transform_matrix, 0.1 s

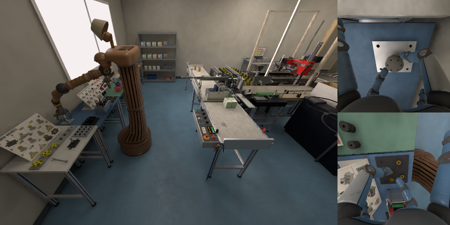R 409 -391 198, 0 0 -100, -66 75 0, 26, tips 0 -23 179, 146 0 158, 0 22 178, -146 0 158. L 762 311 46, 0 0 -100, 71 70 1, 56, tips 0 38 178, 146 0 158, 0 -38 179, -146 0 157. Base. Camera -602 1650 1101, -1 -82 -58, -100 1 0
right matrix: -0.755 -0.656 -0.002 0.409 -0.656 0.755 0.001 -0.391 0.001 0.002 -1.000 0.198; gripper: 0.026; thumb: 0.000 -0.023 0.179; index: 0.146 0.000 0.158; middle: 0.000 0.022 0.178; ring: -0.146 0.000 0.158
left matrix: -0.703 0.712 0.003 0.762 0.712 0.703 0.004 0.311 0.001 0.005 -1.000 0.046; gripper: 0.056; thumb: 0.000 0.038 0.178; index: 0.146 0.000 0.158; middle: 0.000 -0.038 0.179; ring: -0.146 0.000 0.157
base: 0.000 0.000 0.000

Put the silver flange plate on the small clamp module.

right matrix: -0.755 -0.656 -0.002 0.409 -0.656 0.755 0.001 -0.391 0.001 0.003 -1.000 0.198; index: 0.145 0.000 0.158; ring: -0.145 0.000 0.158
left matrix: -0.703 0.711 0.003 0.762 0.711 0.703 0.004 0.311 0.001 0.005 -1.000 0.045; gripper: 0.048; thumb: 0.000 0.035 0.178; index: 0.145 0.000 0.158; middle: 0.000 -0.033 0.179
